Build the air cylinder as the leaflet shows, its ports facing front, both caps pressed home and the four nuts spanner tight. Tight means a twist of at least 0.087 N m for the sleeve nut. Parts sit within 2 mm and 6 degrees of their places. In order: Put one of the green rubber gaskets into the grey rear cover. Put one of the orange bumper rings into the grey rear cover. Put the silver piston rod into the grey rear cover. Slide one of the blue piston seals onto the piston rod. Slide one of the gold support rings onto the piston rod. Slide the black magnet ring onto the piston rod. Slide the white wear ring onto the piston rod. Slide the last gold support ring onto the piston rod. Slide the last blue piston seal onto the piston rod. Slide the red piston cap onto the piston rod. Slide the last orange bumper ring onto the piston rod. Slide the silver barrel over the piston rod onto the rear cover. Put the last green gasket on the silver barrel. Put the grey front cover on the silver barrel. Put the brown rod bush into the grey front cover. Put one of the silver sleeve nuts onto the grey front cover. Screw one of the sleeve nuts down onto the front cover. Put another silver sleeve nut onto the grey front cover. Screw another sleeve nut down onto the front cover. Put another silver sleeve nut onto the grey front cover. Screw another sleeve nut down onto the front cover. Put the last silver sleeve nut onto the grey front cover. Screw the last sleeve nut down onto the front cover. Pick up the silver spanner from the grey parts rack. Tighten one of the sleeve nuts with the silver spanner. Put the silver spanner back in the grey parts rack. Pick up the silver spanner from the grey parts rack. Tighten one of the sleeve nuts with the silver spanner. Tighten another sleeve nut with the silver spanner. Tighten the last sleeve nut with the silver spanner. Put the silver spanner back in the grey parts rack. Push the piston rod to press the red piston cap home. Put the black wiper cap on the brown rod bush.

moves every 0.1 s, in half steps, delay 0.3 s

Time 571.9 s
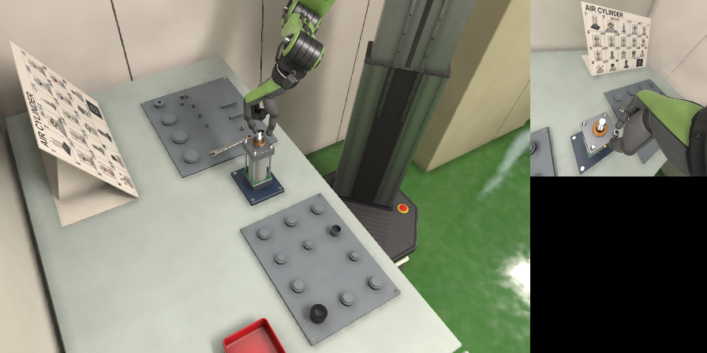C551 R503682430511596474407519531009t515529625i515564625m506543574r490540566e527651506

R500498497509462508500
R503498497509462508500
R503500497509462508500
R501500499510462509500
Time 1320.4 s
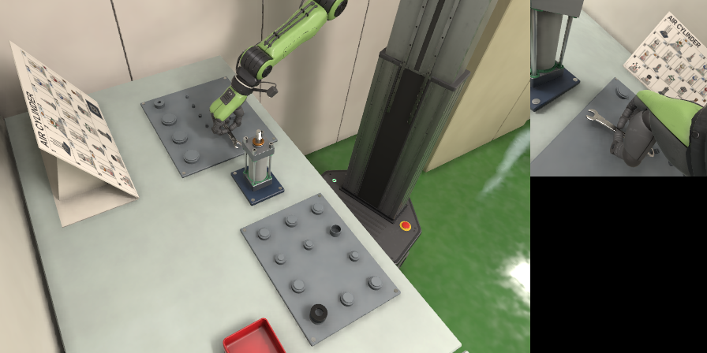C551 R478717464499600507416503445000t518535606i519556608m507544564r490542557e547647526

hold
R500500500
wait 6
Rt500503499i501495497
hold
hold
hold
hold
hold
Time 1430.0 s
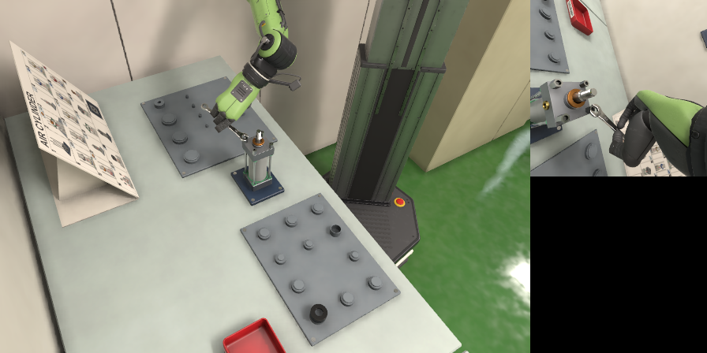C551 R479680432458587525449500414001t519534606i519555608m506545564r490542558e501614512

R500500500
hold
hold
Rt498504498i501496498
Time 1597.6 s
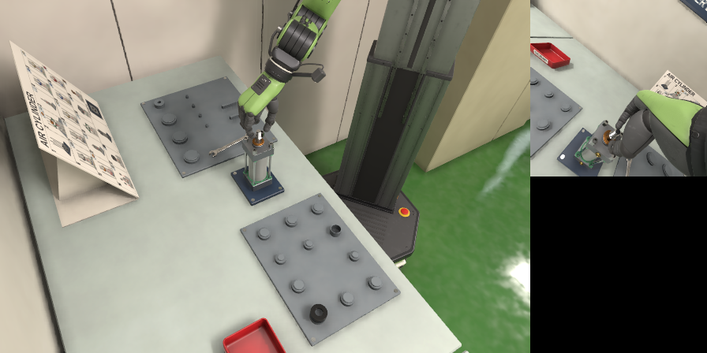C551 R500677422500600500418500443014t515525624i515565625m507543574r490540566e532656504

Rm500500501r500500501
Rt500499500
hold
hold
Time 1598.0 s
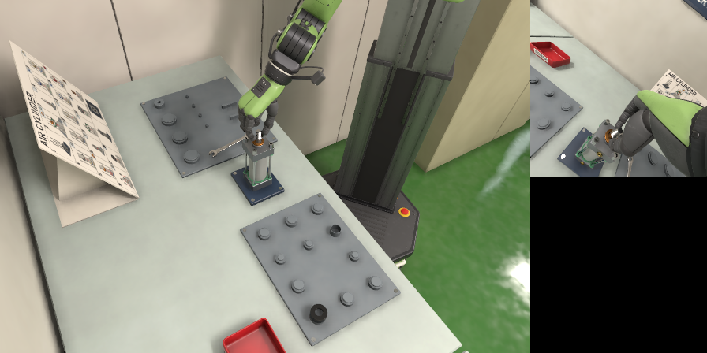C551 R500677422500600500418500442011t515528625i516565625m506543574r490540566e532656504

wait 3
Rt500502500i500498500
Rt500505500i500496500
Ri500495500
Rt500504500i500495500
Rt500504500i501495500
Rt500504500i501495500
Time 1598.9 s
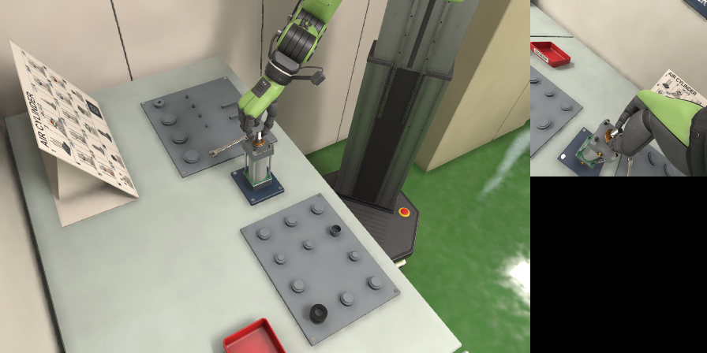C551 R500677422500600500418501442007t515531624i516563625m506543574r490540566e532656504

Rt500504500i500499500
Rt500502499i500496498
Rt501515495i502483494m500500498r500500498
Rt503526489i505472487m500500497r500500497
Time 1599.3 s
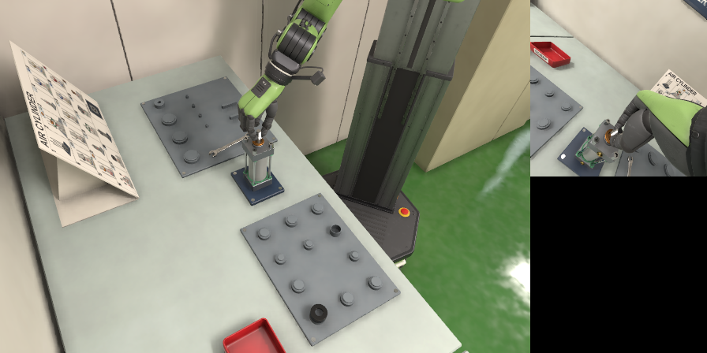C551 R500677422500600500418500442001t515535624i516559626m506543574r490540566e532656504

Rt504531485i507468483m500500497r500500497
R501500501m500500497r500500497
Rt504531485i506468483m500500497r500500497
Rm500500497r500500497
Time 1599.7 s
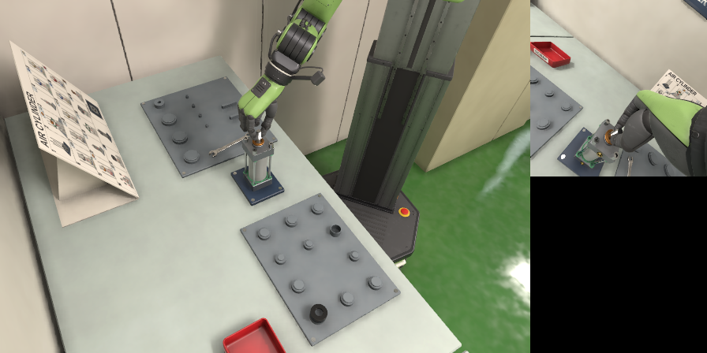C551 R500677422500600500418500442000t515536624i516557625m506543572r490540564e532656504

Rm500500497r500500497
hold
R501492501m500500497r500501497e500494500
R501480501e500480500
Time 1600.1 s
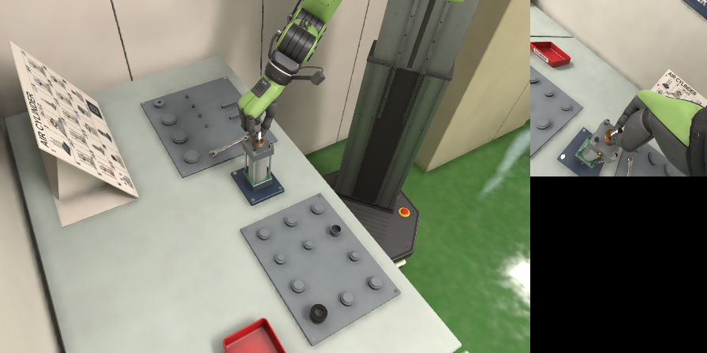C551 R500677422500600500418500442000t515537624i517556626m506544568r490540560e532656504

R501468499i506468482m500500497e500470500
R503468500m500501498r500501499e501472499
Re500484500
R503492500
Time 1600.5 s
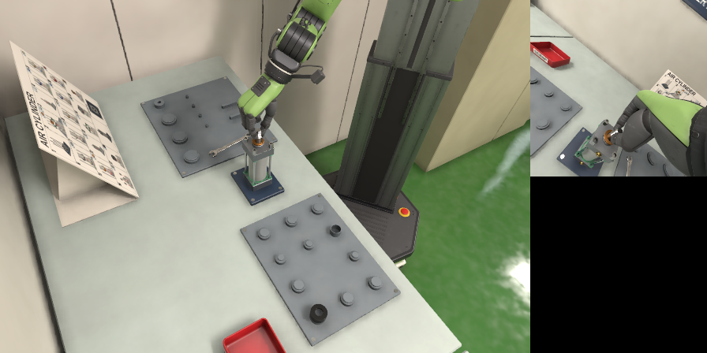C551 R500675422500600500418501443000t515537624i517556626m506544565r490541557e531653504

hold
hold
hold
hold
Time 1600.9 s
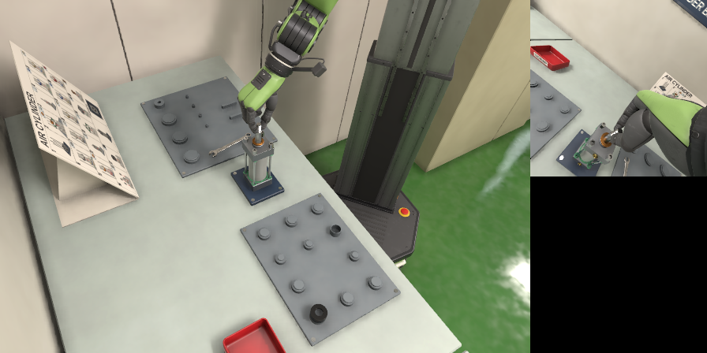C551 R500672422500600500418500443000t515537624i516556625m507545563r490542556e532651505

R503494500
R501492499
hold
hold
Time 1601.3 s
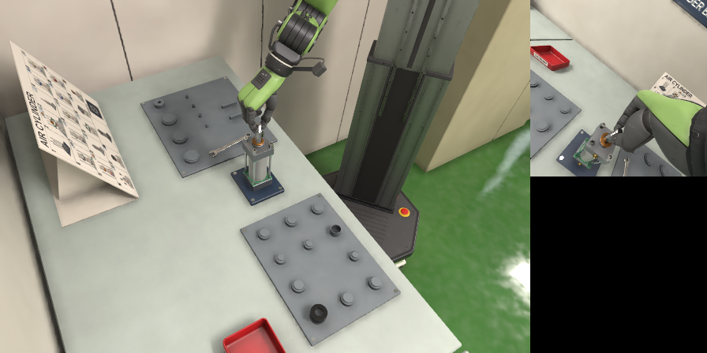C551 R500672422500600500418500442000t515537624i516556625m507545563r490542556e531651504

hold
Re501494501
R501494501
R503492500
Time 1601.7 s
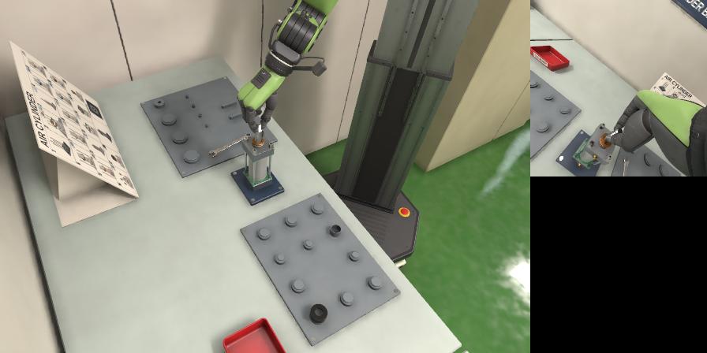C551 R500671422500600500418500443000t515537624i516556625m507545563r490542556e531651504

R503492500
hold
hold
hold
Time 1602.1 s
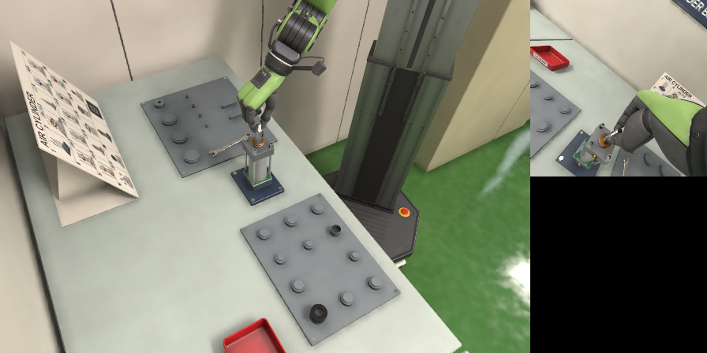C551 R500671422500600500418501443000t515536624i516556625m507545563r490542556e531650504

R503492500
R503490500
hold
Rt505532484i506469483r500501499
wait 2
Re500494500
R504488501
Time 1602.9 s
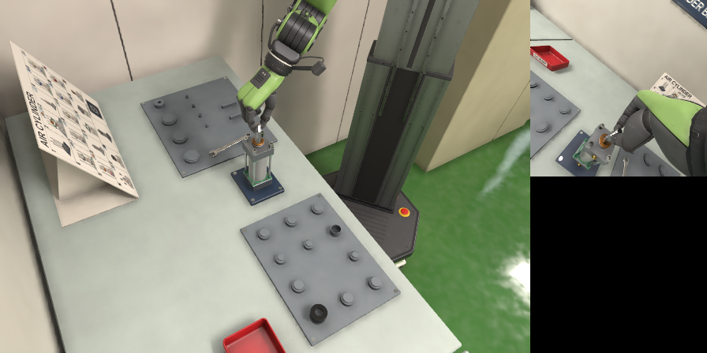C551 R500671422500600500418501443000t515537624i517556626m507545563r490543555e531650504

hold
hold
hold
hold
R506488500
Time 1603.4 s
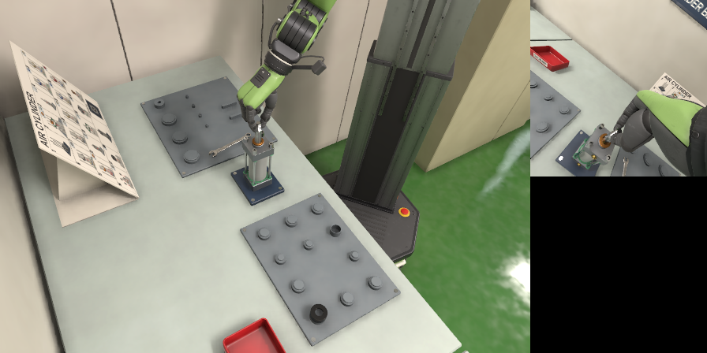C551 R500671422500600501418501443000t515536624i517556626m507545563r490543555e531649505

hold
R504488498
hold
hold
hold
R506486500e501494499
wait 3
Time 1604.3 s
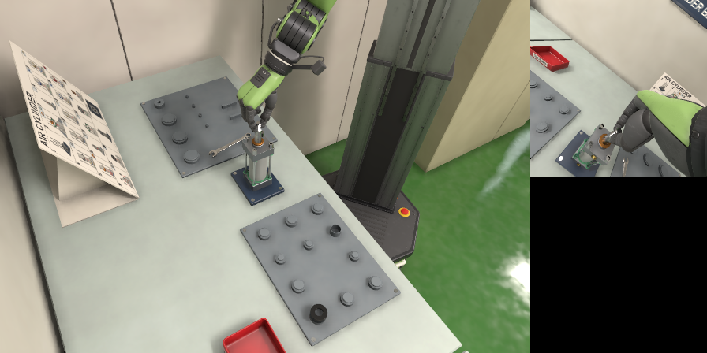C551 R500670422500600501418501443000t515536624i517556626m507545563r490543555e532649505

R506486500
hold
R506484500
hold
hold
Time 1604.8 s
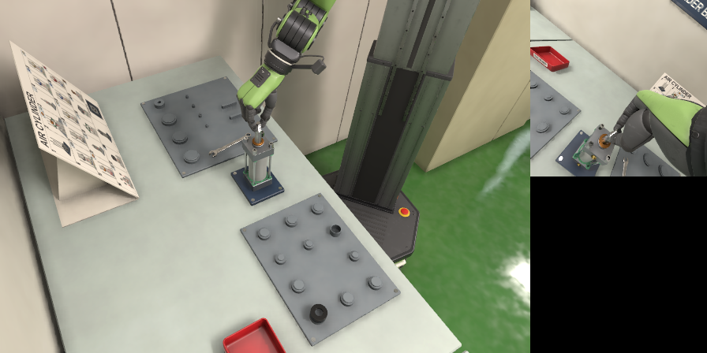C551 R500670422501600500418501442000t515536624i517556625m507545563r490543555e532649505

hold
hold
R504492501
R504494501
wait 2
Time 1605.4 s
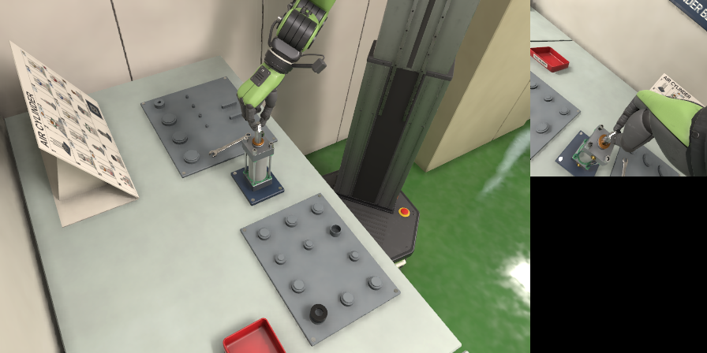C551 R500670422500600500418500442000t515537624i517556625m507545563r490543555e531649505

hold
hold
R504496501
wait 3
R503496500
hold
R503498500
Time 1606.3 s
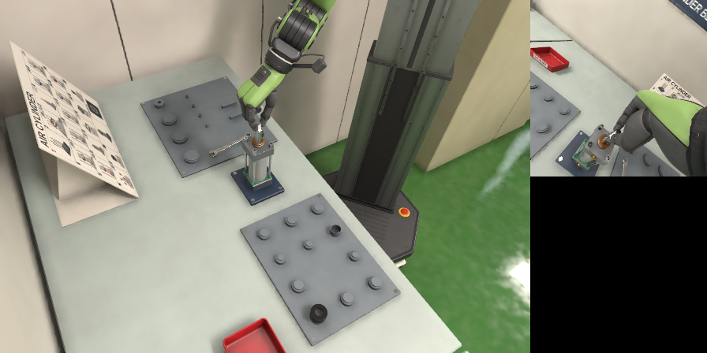C551 R500670422500600500418500442000t515537624i517556625m507545563r490543555e532649505

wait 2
R503498500
R503508500e500514497
R503522500e500530497
R503532500e500538497
R503528500e500534500
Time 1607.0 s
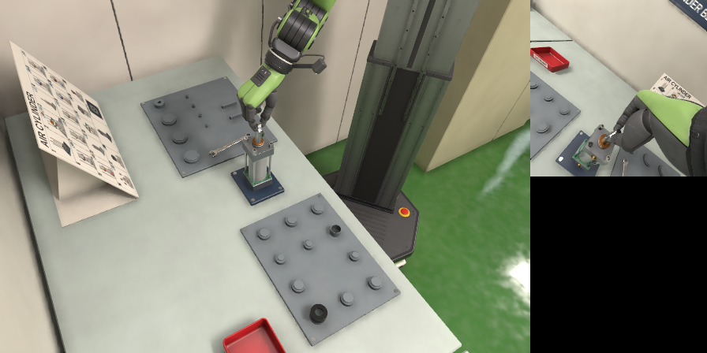C551 R500670422500600500418500442000t515537624i517556625m507545563r490543555e532649505

R503516500e500520500
hold
hold
R501502501t505526488i505472486m500500499
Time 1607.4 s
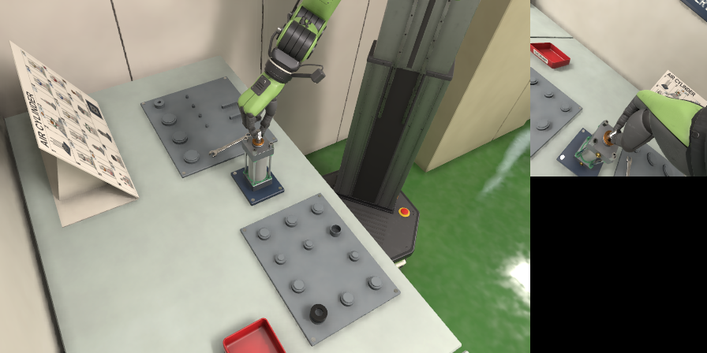C551 R500676422500600500418500442000t515537624i517556625m507545563r490543555e531656504

Rt502512496i502488495
R501502501t500499500i501500500m501500500
Rt500498500i500502500m500500501
Rt500497500i500502500
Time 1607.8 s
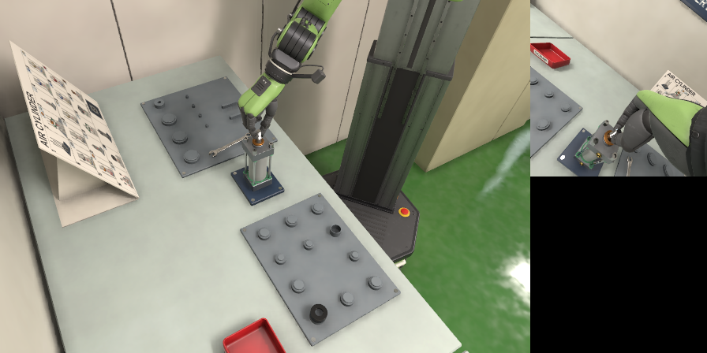C551 R500676422500600500418500442000t514537624i516556625m507545563r490543555e531656504

Rt501496500i500503500
Rt500491500i499510499m500500502r500498504
Rt500490500i498512499m500500506r500499505
Ri498508500r500499505
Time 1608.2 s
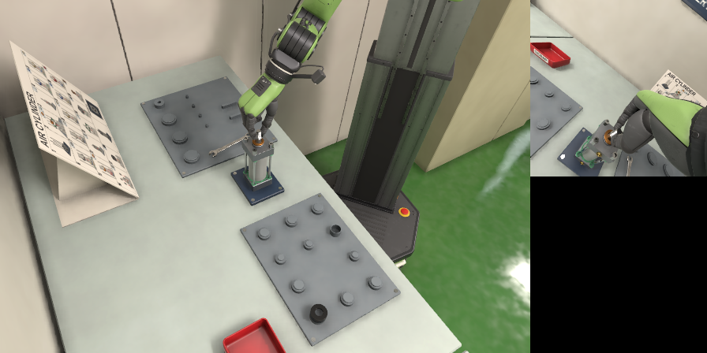C551 R500676422500600500418500442004t514533624i517560626m507545564r490543555e532656504

Rt501497500m499500506r500499506
Rm499499505r500499505
Ri500499500r500499504
Rm500500502
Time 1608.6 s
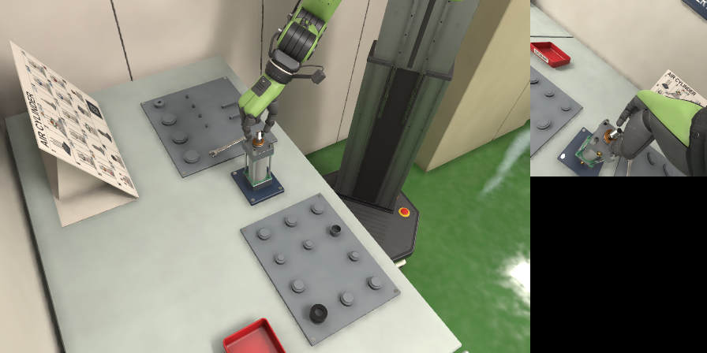C551 R500676422500600500418500442019t514524624i515571626m507544570r490541562e532656504

Rm500500501
Rm500500501
hold
R500496500
R500490500499500501500
R500482500499502501500
R500476500
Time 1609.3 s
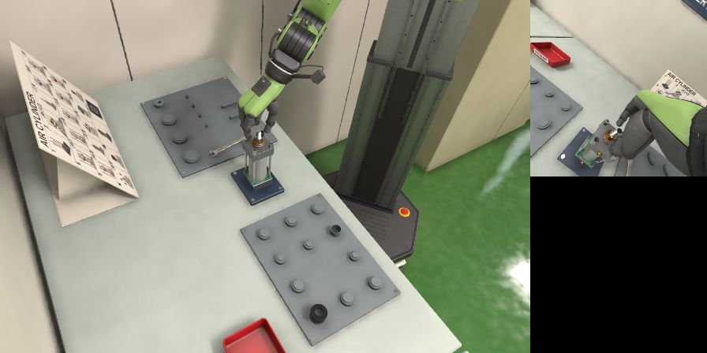C551 R500676422500600500418500443018t515524624i515571626m506543574r490540566e532656504

R500470500500504500500
R500468500500504500500
R500476500500504500500
R500484500
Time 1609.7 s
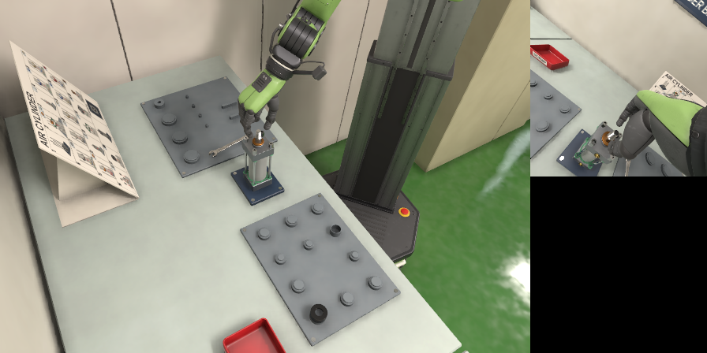C551 R500672422500600500418499443018t515524624i515571626m506543574r490540566e530655503

R500490500500502500500
hold
hold
hold
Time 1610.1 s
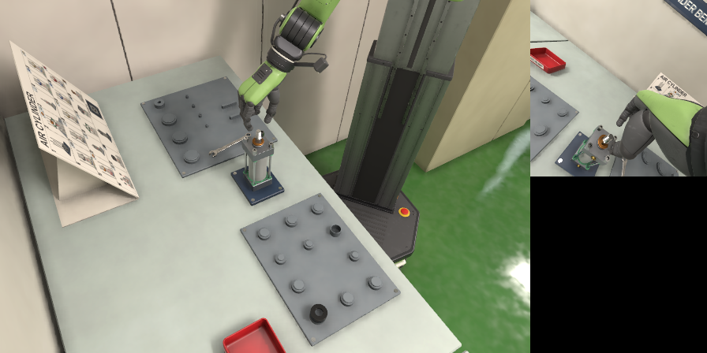C551 R500668422499600500416499445018t515524624i515571626m506543574r490540566e529655501

Rt500499501i500501500
Rt500493502i501508502m500500509
Rt500482502i502517502m499508528
Rt500472500i504525500m498535546
Rt500472497i504525497m499556539
Rm501550520
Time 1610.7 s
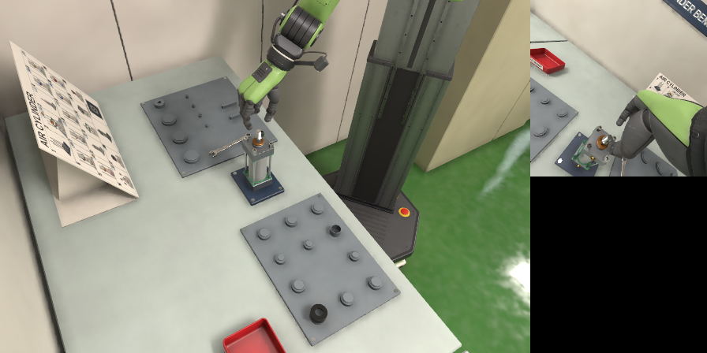C551 R500667422500600500416499446025t515519625i516576627m506543580r490540566e529655501

Ri505508498m502530503
Rm501512499
hold
Rm500502500 B500500502
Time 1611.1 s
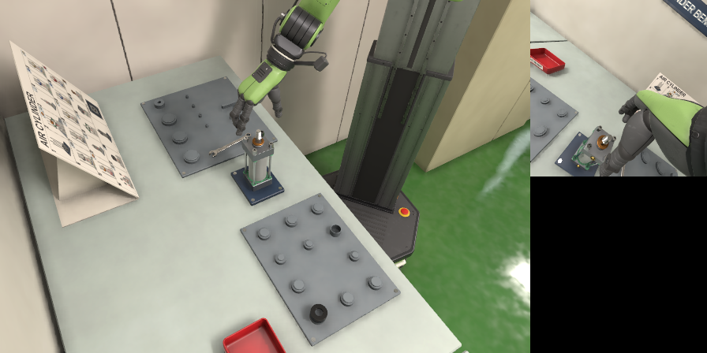C551 R500667422500600500416499446096t515489623i520604625m505599626r490540566e529655501

B500500514
B500500532
R503500497 B500500548
B500500553
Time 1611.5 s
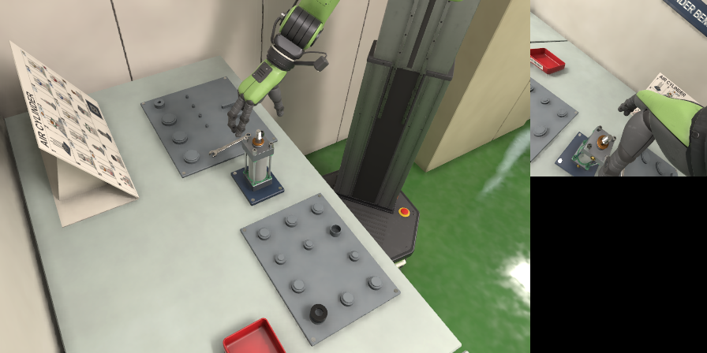C551 R500667422500600500416499445096t515488623i524606624m506606625r490540566e529655500

B500500547
R500500500 B500500531
hold
R497500503
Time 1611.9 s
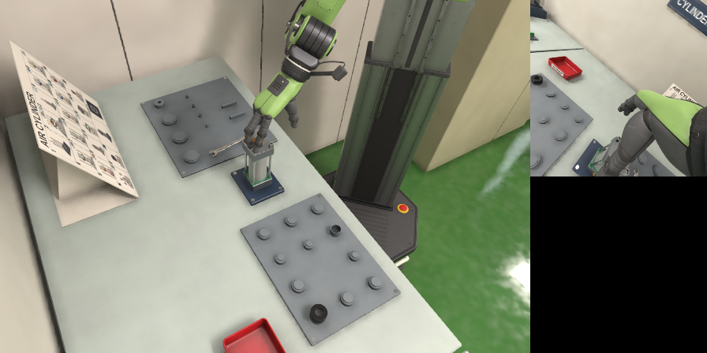C551 R513667408500600500424500435096t515488623i524606624m506607625r490540566e531655488

hold
hold
hold
R504500487501498499500
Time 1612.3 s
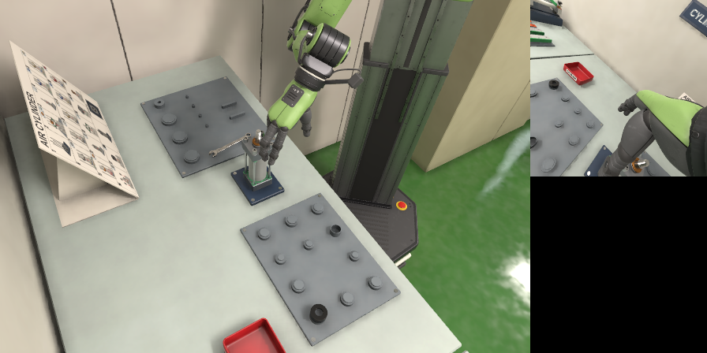C551 R516667404500600500427499432096t515488623i524606624m506607625r490540566e531655487

R506502473500496497500t500502501i500498501m500498500
R510504453501492496500
R514504440503490494500t500504501i500497501m500496500
R517504427503486494500t500507502m500498501
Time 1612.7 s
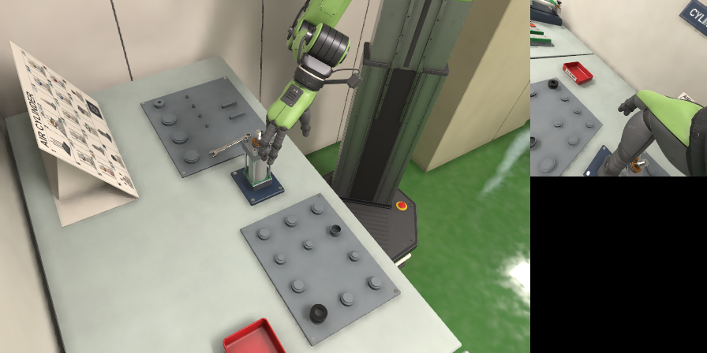C551 R516668403500600500427500432096t515488623i524606624m506606625r490540566e532655484

R518506423501484496500t500515503i500494502m500495501r500500498
R517510421503484494500t500502501i500499500m500498500r500500501
R517512421503484494500t500508501i500496501m500494500r500500499
R517514421504484496500t500495498i500501499m500499499r500500501
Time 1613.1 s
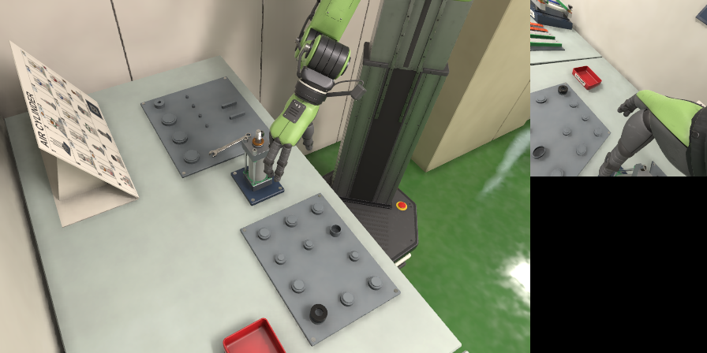C551 R519669390504600502433504426094t515494625i524602625m506603626r490540566e538654471

R518516423503482497500t500498498i500498499m500496499
R518520423501482499500t500498499i500498499m500497500
R517522424501482499500t500503499i500496499m500495500
R517522424500482500500t500502500i500497500m500499500
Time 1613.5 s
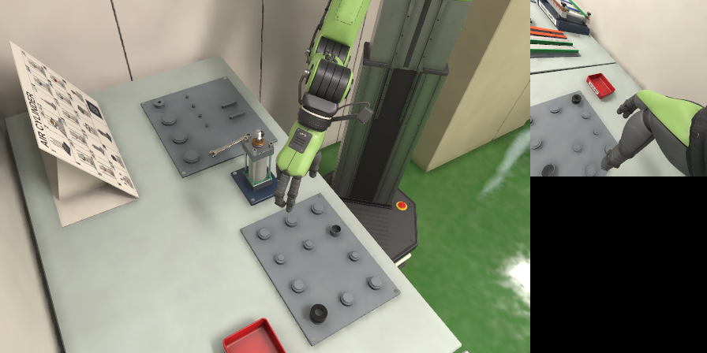C551 R523671373508600506443509419084t515499625i524599626m506598625r490540565e543650456

R517522424499480501500t500509501i500496501m500495500r500500499
R517524424499480501500t500503500i500496500m500496500r500500501
R519524425497482503500t500508500i500495500m500496500r500500499
R517524427495482503500t500499499i500499499m500497500r500500501
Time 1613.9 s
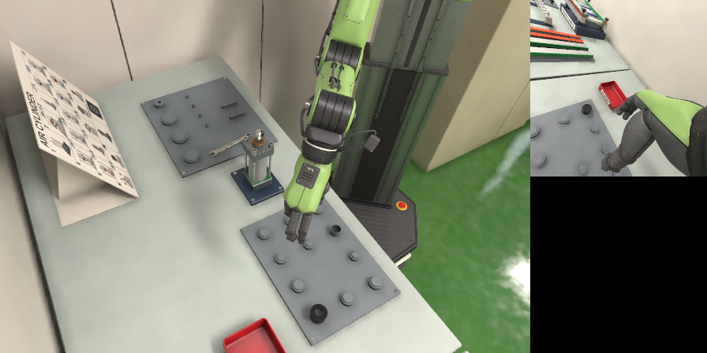C551 R526676357508599508454511412079t515500624i524594625m506594625r490540566e547643443

R519522431490482505500t500502500i500498500m500497500
R517520440489484506500t500513499i500492500m500491499r500500499
R514516448489486506500t500504500i500494500m500495500r500501500
R511512461490490505500t500501500i500498500m500498500r500501500
